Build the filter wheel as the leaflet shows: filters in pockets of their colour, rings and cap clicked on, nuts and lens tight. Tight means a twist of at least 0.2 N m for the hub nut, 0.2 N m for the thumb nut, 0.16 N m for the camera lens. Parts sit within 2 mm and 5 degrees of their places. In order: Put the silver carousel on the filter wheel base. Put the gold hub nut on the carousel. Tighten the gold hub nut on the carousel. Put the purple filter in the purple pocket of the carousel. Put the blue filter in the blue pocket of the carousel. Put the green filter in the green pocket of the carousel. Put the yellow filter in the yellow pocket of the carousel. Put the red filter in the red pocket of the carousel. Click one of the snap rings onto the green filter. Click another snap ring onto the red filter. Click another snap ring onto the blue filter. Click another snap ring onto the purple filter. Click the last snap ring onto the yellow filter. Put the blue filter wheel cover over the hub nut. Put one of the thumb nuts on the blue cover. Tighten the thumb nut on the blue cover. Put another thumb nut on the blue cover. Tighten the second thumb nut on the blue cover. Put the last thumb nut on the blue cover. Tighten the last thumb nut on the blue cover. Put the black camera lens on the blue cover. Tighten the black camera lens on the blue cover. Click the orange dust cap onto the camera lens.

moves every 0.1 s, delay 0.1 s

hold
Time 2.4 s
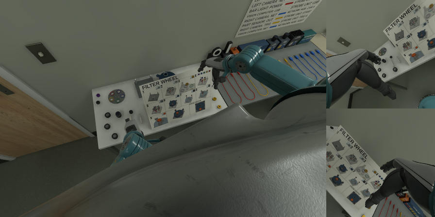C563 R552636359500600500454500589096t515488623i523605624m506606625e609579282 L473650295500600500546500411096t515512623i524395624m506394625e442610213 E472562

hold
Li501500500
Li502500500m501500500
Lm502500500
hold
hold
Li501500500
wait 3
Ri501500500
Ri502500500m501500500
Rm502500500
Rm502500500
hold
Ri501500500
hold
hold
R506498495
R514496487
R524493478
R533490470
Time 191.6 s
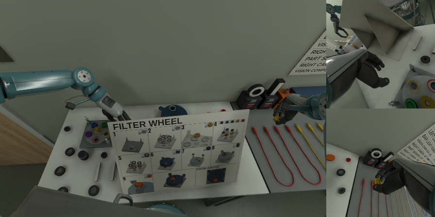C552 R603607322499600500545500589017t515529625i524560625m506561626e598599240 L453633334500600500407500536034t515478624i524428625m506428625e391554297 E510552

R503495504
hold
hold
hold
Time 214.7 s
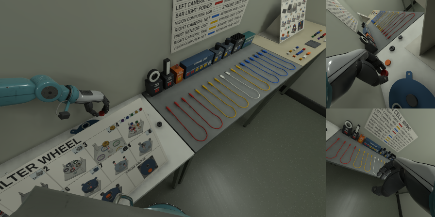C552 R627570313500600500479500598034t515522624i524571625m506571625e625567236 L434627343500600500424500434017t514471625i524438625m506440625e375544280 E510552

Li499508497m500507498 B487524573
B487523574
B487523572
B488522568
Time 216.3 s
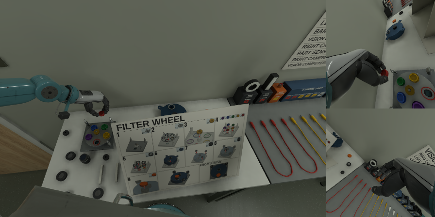C552 R627570313500600500479500598034t515522624i524571625m506571625e626567236 L434627343500600500424500435017t514471625i524439625m506440626e375544280 E510552

L498504491500521500500
L497507485500526500500
L496509480500529500500
L495510476500530500500
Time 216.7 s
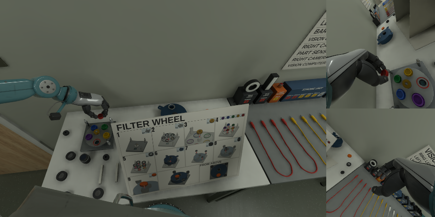C552 R627570313500600500479500598034t515522624i524571625m506571625e626567236 L433629339499600500409499458017t514471625i524439625m506440626e376546280 E510552

L492514468500527500500
L490518463500523499500
L491519464500514499500
L493518471500506500500
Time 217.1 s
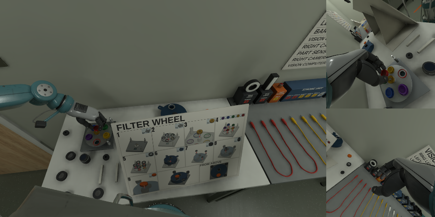C552 R627570313500600500479500598034t515522624i524571625m506571625e626567236 L430635326500600500400500496017t514471625i524439625m506440626e375548278 E510552

L496516484
L499513495
L500507500
hold
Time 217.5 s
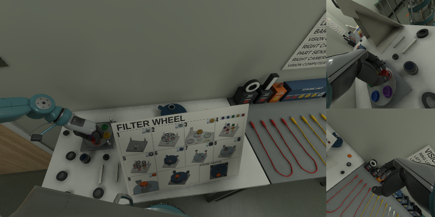C552 R627570313500600500479500598034t515522624i524571625m506571625e626567236 L428642319500600500400500502017t514471625i524439625m506440626e374550276 E510552

L500500500
hold
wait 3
L501500501
hold
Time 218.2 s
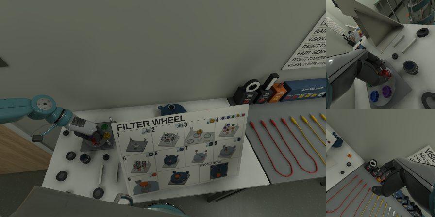C552 R627570313500600500479500598034t515522624i524571625m506571625e626567236 L428642319500600500400500501017t514471625i524439625m506440626e374550276 E510552

hold
hold
hold
L500502499
L501503499
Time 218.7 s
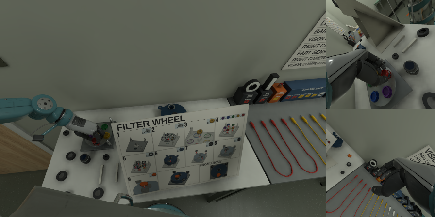C552 R627570313500600500479500598034t515522624i524571625m506571625e626567236 L428642319500600500400500501017t514471625i524439625m506440626e374550276 E510552

L501504500t503485496
L501505500
L500505500
L500504500
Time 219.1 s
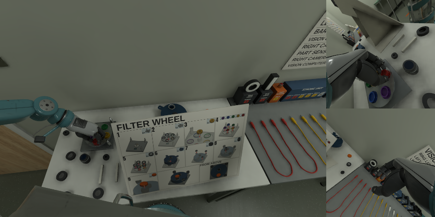C552 R627570313500600500479500598034t515522624i524571625m506571625e626567236 L429644319500600500400500501017t516472625i524439625m506441626e374551277 E510552

L500504500
L500503500e502499504
Lt500484496
hold
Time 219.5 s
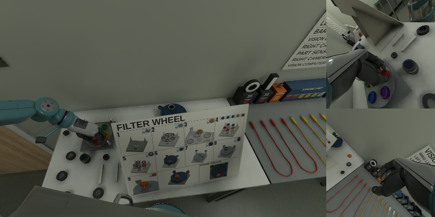C552 R627570313500600500479500598034t515522624i524571625m506571625e625567236 L429645319500600500400500501017t516472625i524439625m506441625e375551277 E510552

hold
hold
L498502501
Lt499484496m500505498
L498502501
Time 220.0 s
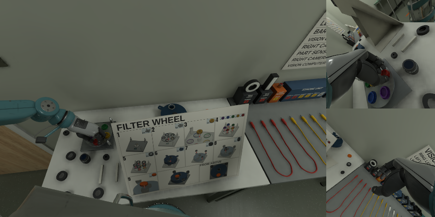C552 R627570313500600500479500598034t515522624i524571625m506571625e625567236 L429645319501600500400501502017t516472625i524439625m506441625e375551278 E510552

hold
L499503501
hold
hold
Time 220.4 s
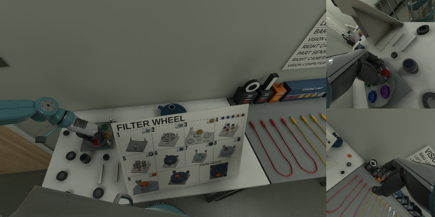C552 R627570313500600500479500598034t515522624i524571625m506571625e625567236 L429645319501600500400501502017t515472625i524439625m506441625e375551278 E510552

L500502500
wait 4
L500500500
hold
hold
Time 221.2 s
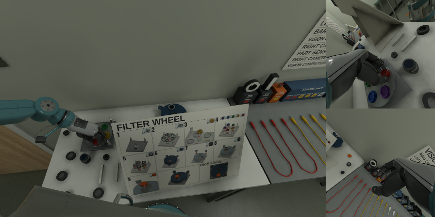C552 R627570313500600500479500598034t515522624i524571625m506571625e626567236 L429645319500600500400500501017t515472625i524439625m506441625e375551278 E510552

hold
L500500500
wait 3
Lt500489497i499505498m500505498
L500502500t500497499i500502499m500501499
L500503500t500501500i500499500m500499500
L500503500t500501500i500498500m500498500
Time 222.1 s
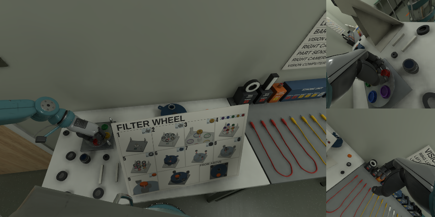C552 R627570313500600500479500598034t515522624i524571625m506571625e626567236 L429645319500600500400500501018t515473625i524439625m506441625e375551278 E510552

Lt500501500i500498500m500497501
Lt500502500i500497500m500496501
Lt500505499i500494500m500489501
Lt501509499i500488500m500481501
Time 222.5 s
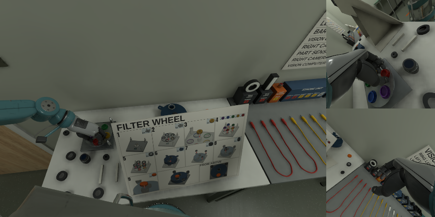C552 R627570313500600500479500598034t515522624i524571625m506571625e626567236 L429645319500600500400500501021t514475625i525437625m506440624e375551278 E510552

Lm500478501
Li499492501m500489501
Lt500501500m500499500
hold
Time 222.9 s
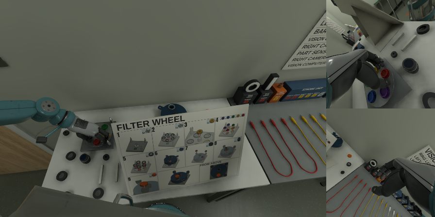C552 R627570313500600500479500598034t515522624i524571625m506571625e626567236 L429646319500600500400500501045t515483624i524425625m506420625e375552278 E510552

Lm500503500
hold
Lm500501500
hold
L500499500
L500491500
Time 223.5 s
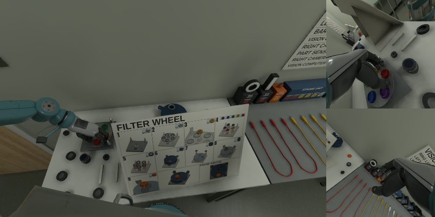C552 R627570313500600500479500598034t515522624i524571625m506571625e626567236 L429646319500600500400500501044t515483624i524424626m506423625e375552278 E510552

L501482499499502500500
L503474497500509500500
L508473490500516500500
L515480473500521500500
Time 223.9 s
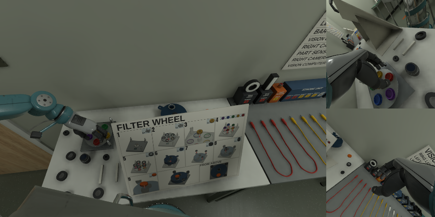C552 R627570313500600500479500598034t515522624i524571625m506571625e626567236 L430637318500600500401500510044t515483624i524424626m506423625e374549276 E510552

L521491457499524500500
L521500447499524500500
L518506443500521500500
L513508440500516500500
